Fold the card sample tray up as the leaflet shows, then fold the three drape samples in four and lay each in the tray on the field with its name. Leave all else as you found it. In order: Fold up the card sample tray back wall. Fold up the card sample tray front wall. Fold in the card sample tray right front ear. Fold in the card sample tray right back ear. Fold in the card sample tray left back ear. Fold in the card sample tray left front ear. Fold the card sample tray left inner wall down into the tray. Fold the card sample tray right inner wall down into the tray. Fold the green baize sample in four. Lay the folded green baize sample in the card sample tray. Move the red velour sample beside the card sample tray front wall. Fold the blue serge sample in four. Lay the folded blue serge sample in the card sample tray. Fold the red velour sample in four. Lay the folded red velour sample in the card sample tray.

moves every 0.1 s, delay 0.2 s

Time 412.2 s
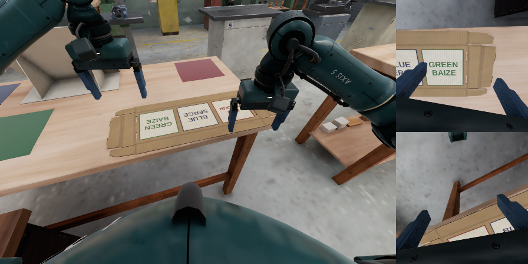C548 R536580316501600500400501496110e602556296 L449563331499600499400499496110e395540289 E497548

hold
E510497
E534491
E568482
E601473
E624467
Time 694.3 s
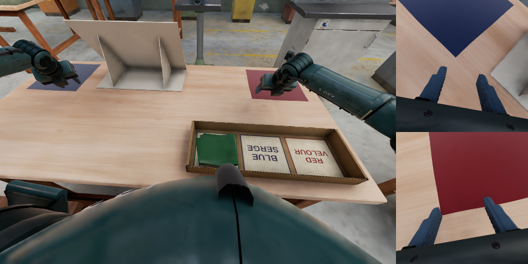C552 R574607381504582557600501491070e604559282 L362600384469578555587500549050e379539283 E510552

R500505504 L472516524506500503500
R500505504 L473514523506500503500
R501505504 L482512518
R501506504 L492509511502500501500
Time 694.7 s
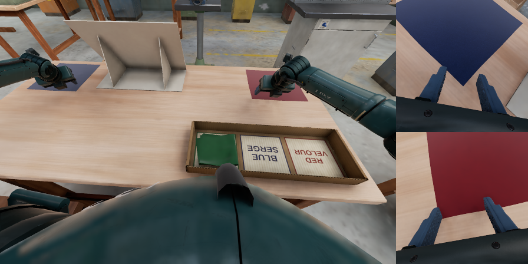C552 R574610383504582557600501491070e603560283 L349607394465571561587500549050e386545292 E510552

R501505504 L499503511502501501500
R501505504 L499505507501500500500
L500509501
hold
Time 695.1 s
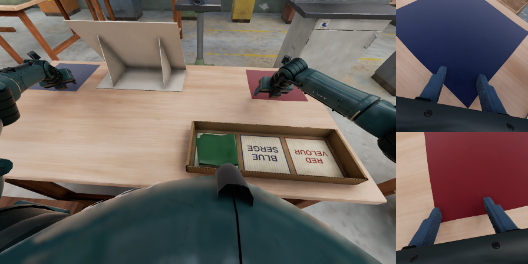C552 R574612385504582557600501491070e601561284 L344610400464567565587500549050e397554301 E510552

hold
hold
R501501500
hold
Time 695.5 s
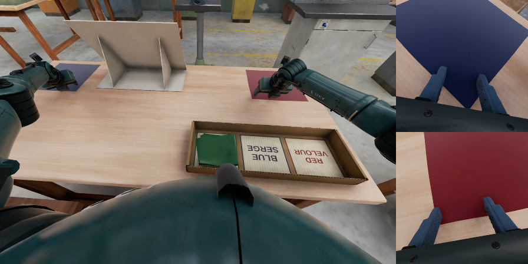C552 R575613385504582557600501491070e600561284 L344612400464567565587500549050e400557303 E510552

hold
hold
hold
R501500500
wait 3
R500501501 L500501499
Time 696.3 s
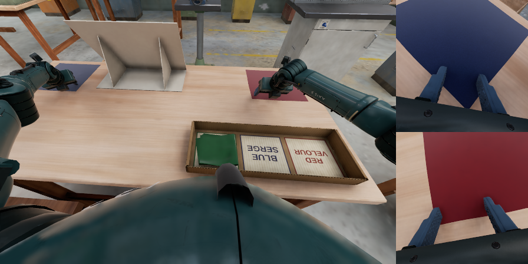C552 R575613385504582557600501491070e601561284 L344612400464567564587500549050e400557303 E510552

R500503501 L500502499
R500505501 L500503499499500500500
R501506501 L501504500
R501505502 L500504499
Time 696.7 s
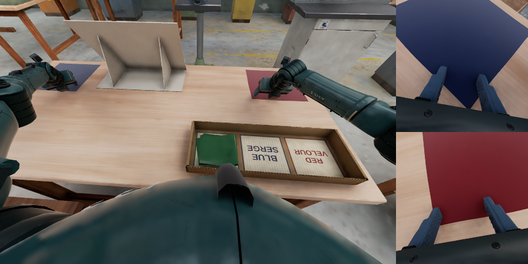C552 R575613385504582557600501491070e600562284 L344613400464567564587500549050e399557302 E510552

hold
R500503500 L500502500
hold
hold
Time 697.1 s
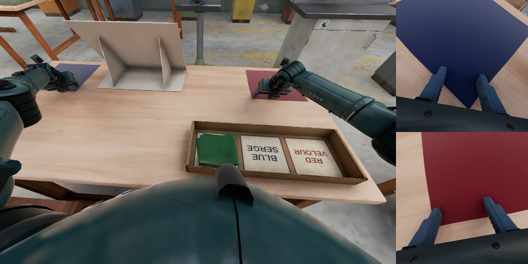C552 R575614386504582558600501491070e600562284 L344614400464568564587500549050e401558303 E510552

hold
R497503498499500500500 L500502498
R492503495498500500500 L501502493499500500500
R487504492497500500500 L500504489498500499500
R485505491496500500500 L500505487
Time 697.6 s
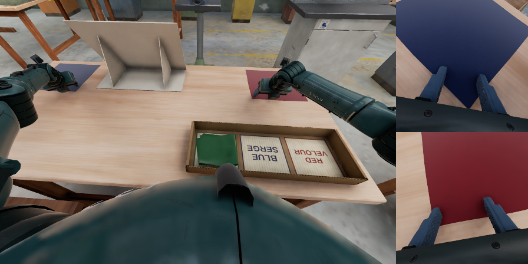C552 R575614386504582557600501491070e600562284 L344614399464568564587500549050e400557303 E510552

R484506491496500501500 L500507488498500499500
R484507491496500500500 L500508487497500499500
R484508491496500500500 L500509487
R483508491496500500500 L500511486497500499500
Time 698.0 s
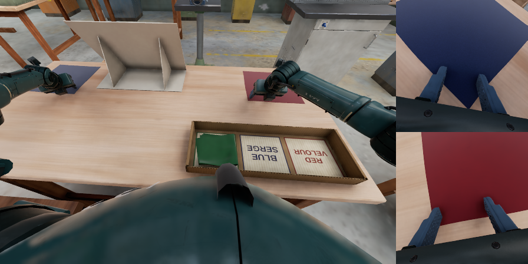C552 R569615382504584554600501491070e599562285 L344614395465568564587500549050e390552296 E510552

R484509490495500500500 L500512486496500498500
R483509490495500500500 L500513485
R484509490495500501500 L500514485495500498500
R483510490495499500500 L500515484
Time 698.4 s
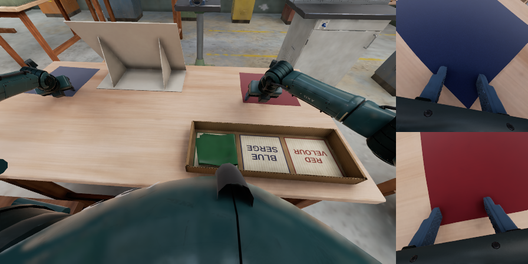C552 R563615379504586551600501490070e598562286 L344614391465570563587499549050e385550292 E510552

R483510490495499500500 L499515483495499498500
R482510489495500501500 L499516483495499498500
R485510491 L499517485
hold
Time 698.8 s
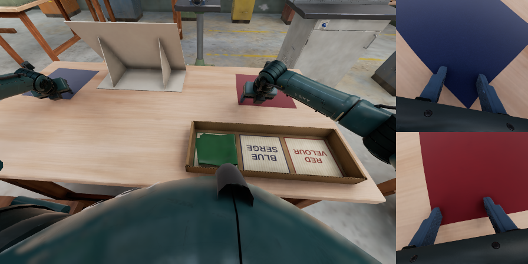C552 R557615376504588548600501490070e596562287 L344614386466571562587499549050e381548287 E510552

R495510498497500500500
L499517495
hold
R497509498 L499516494
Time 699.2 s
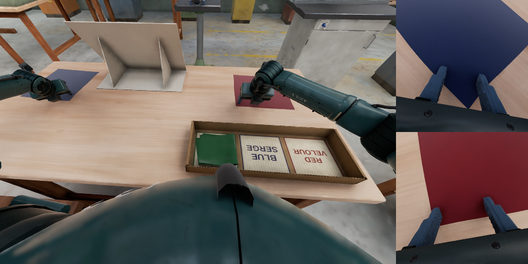C552 R555615374504588547599501490069e595562287 L344614384466571562587500549050e380547285 E510552

R497508498 L500515494
R498507498 L500515494
R498507498 L500514494
R498506498 L500513494
L500513494
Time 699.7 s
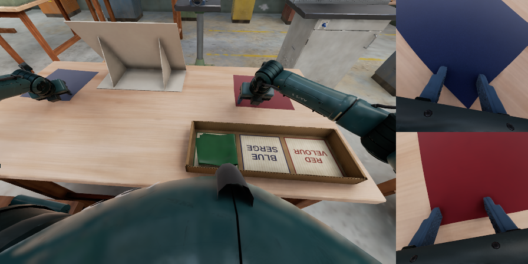C552 R555615374504589546599501490070e595562287 L344614384466571562587500549050e379547284 E510552

R499505499
R499505499 L500512495
hold
hold
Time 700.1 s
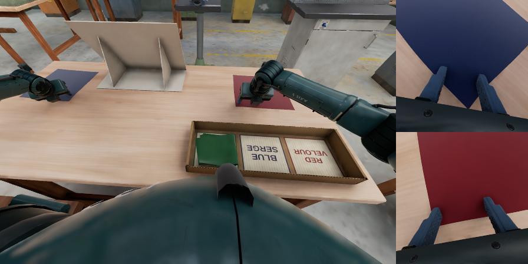C552 R555615373504589546600501490070e596562287 L344614383466571561587500549050e379546283 E510552

hold
R499505499 L500511496
R498504498499499500500 L500509495
R497504498 L500507495
R496504498 L499506496
